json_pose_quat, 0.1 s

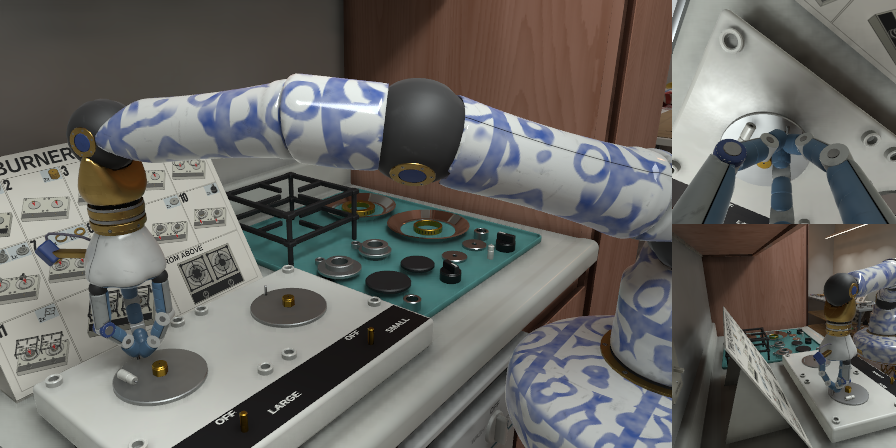R 554 388 77, -1 0 -100, 8 -100 0, 0, tips 0 -5 147, 1 6 146, -9 2 148. Base. Camera -45 715 472, 61 -71 -36, -76 -65 -2
{"arm": {"position": [0.554, 0.388, 0.077], "rotation": [0.000, 0.999, 0.040, -0.003], "gripper": 0.000, "thumb": [0.000, -0.005, 0.147], "index": [0.001, 0.006, 0.146], "middle": [-0.009, 0.002, 0.148]}, "base": [0.000, 0.000, 0.000]}

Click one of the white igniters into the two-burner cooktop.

{"arm": {"position": [0.556, 0.389, 0.077], "rotation": [-0.001, 0.999, 0.040, -0.002], "gripper": 0.008, "thumb": [0.000, 0.008, 0.139], "index": [-0.013, -0.008, 0.135], "middle": [0.012, -0.007, 0.135]}, "base": [0.000, 0.000, -0.001]}
